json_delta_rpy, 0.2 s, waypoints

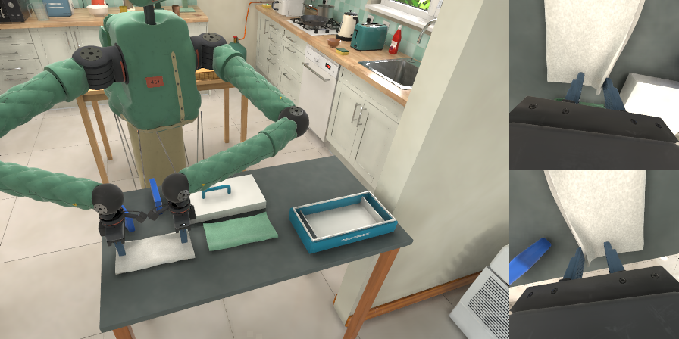R 640 -358 28, 0 0 -100, 97 -25 0, 36. L 691 -170 31, 0 0 -100, -97 25 1, 36. Base. Camera 1418 -381 876, -66 44 -61, 52 85 4

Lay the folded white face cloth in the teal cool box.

{"right": {"position": {"x": -0.4, "y": 0.2, "z": 0.4}, "rotation": {"roll": 0.0, "pitch": 0.0, "yaw": 0.1}}, "left": {"position": {"x": -0.9, "y": 0.0, "z": 0.6}, "rotation": {"roll": -0.1, "pitch": -0.2, "yaw": -0.3}}, "base": {"forward": -0.1, "left": -0.2, "turn_left": 0.0}}
